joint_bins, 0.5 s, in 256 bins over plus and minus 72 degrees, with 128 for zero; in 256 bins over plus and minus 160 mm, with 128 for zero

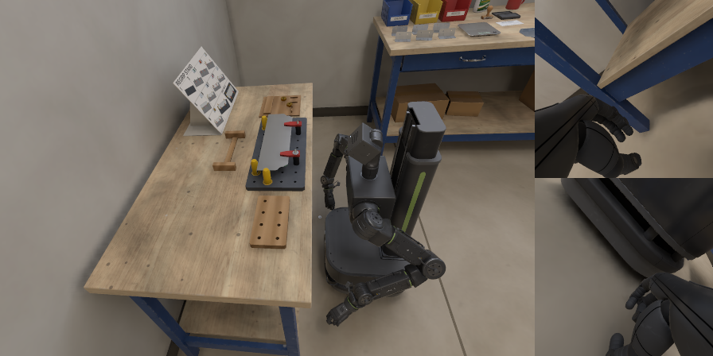R joints 23 72 -96 84 143 -33 -144, 172 -365 69, 0 0 -100, -19 98 0, 21, tips 13 16 91, 14 63 92, 5 36 62, -8 33 56, -18 33 50. L joints -61 8 31 130 14 -31 23, 193 423 219, 15 9 -99, -85 -50 -17, 22, tips 13 -22 104, 20 -57 105, 5 -57 105, -8 -34 55, -18 -33 50. Torso joints 178. Base. Camera 273 950 1593, 17 -72 -68, -99 -13 -11

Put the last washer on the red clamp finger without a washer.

125 113 143 112 126 129 148 68 128 128 128 128 128 128 128 128 128 128 128 128 128 128 128 128 128 128 128 128 128 128 69 128 128 128 128 128 128 128 128 128 128 128 128 128 128 128 128 128 128 128
